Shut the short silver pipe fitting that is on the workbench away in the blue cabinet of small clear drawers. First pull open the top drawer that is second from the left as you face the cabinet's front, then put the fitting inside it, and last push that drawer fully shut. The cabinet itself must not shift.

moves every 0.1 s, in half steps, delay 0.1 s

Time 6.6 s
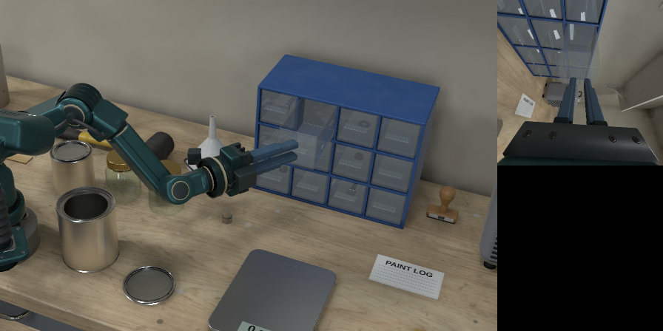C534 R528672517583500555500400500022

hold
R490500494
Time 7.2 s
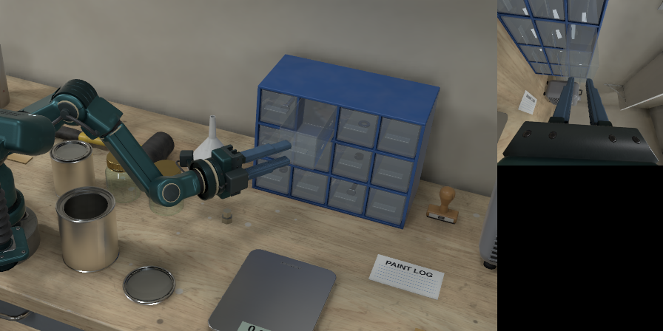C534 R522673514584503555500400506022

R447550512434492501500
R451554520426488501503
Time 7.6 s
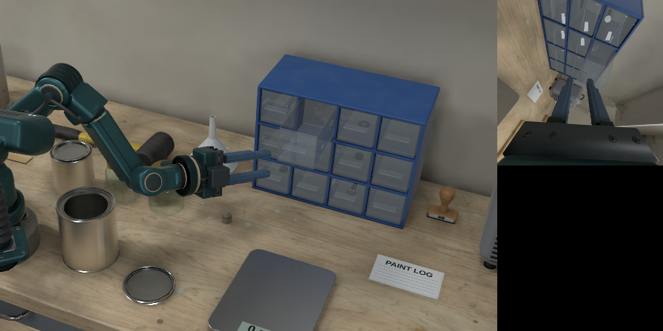C534 R515680516581521554500407537025

R456554523425476497500
R456552523425472495505
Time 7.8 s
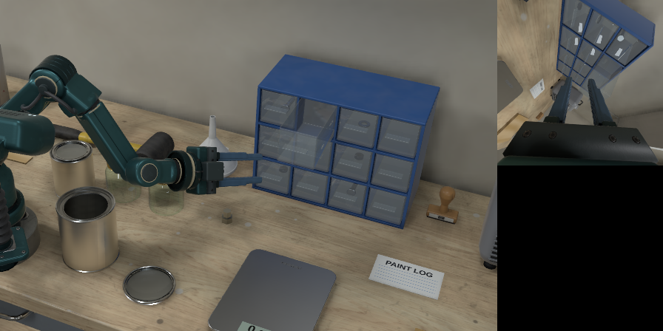C534 R511685518578535552495420560030

R457552520427468494500
R458550522429464494505
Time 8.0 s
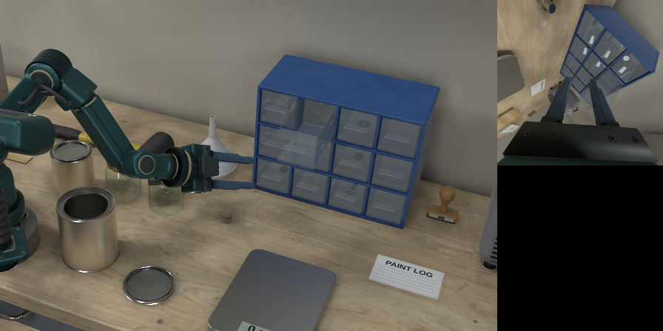C534 R508688520575542551490431571035

R457550520431462495500
R457550520431460495504
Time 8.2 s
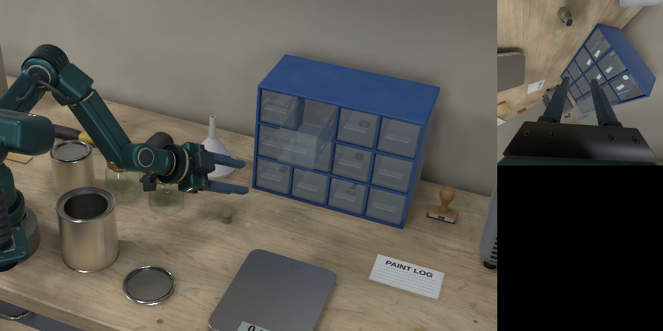C534 R505692521571550549482446582040

R457548520433458495500
R459546520437456494500
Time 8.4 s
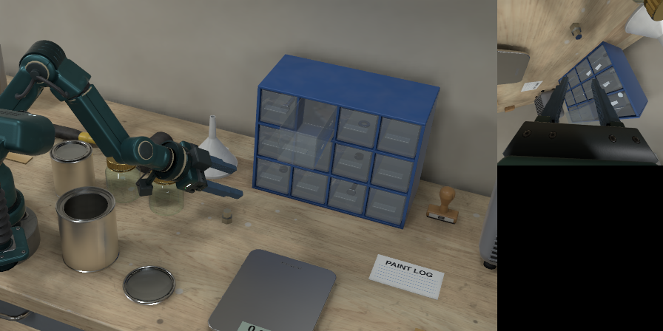C534 R500697523566561545469467589044

R463542517441458495500
R468536514450462495500
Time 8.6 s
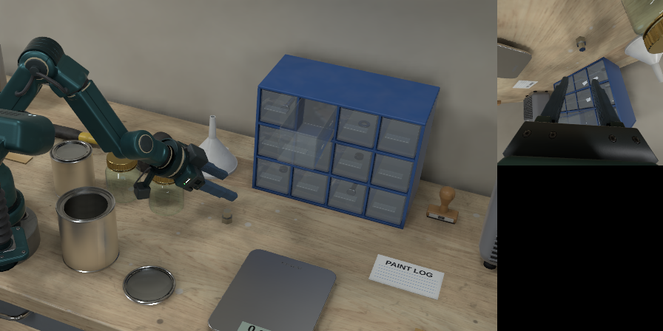C534 R498700524562565543460479589044

R474528510460470497500
R481518508475478498505
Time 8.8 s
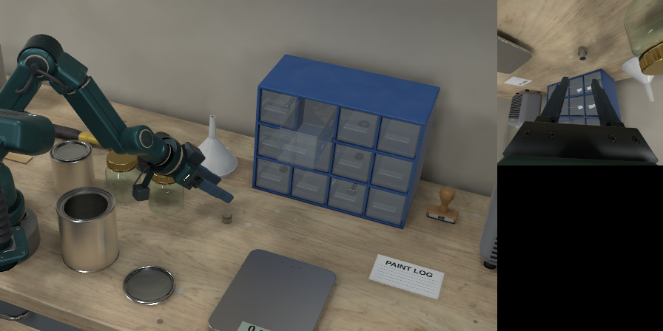C534 R495703526558571539449495586044

hold
R497504503494494499497
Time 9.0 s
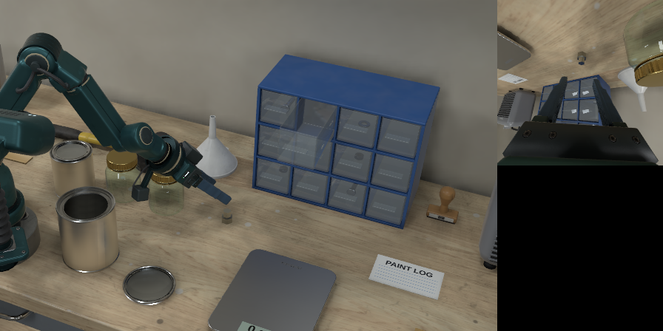C534 R494704526557573538445499584049

hold
R500500500500500500500
